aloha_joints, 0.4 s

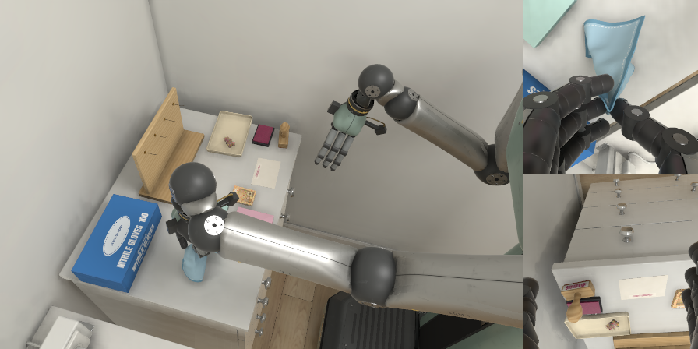R joints -12 -1 4 131 2 -104 -97, 419 -260 926, 25 0 -97, 0 100 0, 126, tips 0 -75 145, 23 74 147, 0 74 147, -23 74 147. L joints 39 -11 9 70 -50 -107 1, 659 132 954, 10 -2 -100, -69 72 -8, 0, tips 0 8 144, 23 -7 146, 0 -10 146, -23 -7 146. Torso joints 840. Camera 452 456 1714, 12 -57 -81, -97 -26 4
[0.673, -0.190, 0.160, 1.215, -0.872, -1.872, 0.014, 0.00, 0.000, 0.008, 0.144, 0.023, -0.007, 0.146, 0.000, -0.010, 0.146, -0.023, -0.007, 0.146, -0.211, -0.026, 0.075, 2.282, 0.037, -1.812, -1.685, 1.00, 0.000, -0.075, 0.145, 0.023, 0.074, 0.147, 0.000, 0.074, 0.147, -0.023, 0.074, 0.147, 0.840]

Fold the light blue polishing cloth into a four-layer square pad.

[0.609, -0.175, 0.191, 1.253, -0.891, -1.870, -0.012, 0.00, 0.000, 0.007, 0.144, 0.023, -0.007, 0.146, 0.000, -0.008, 0.146, -0.023, -0.006, 0.146, -0.211, -0.025, 0.075, 2.282, 0.037, -1.812, -1.685, 1.00, 0.000, -0.075, 0.145, 0.023, 0.074, 0.147, 0.000, 0.074, 0.147, -0.023, 0.074, 0.147, 0.840]
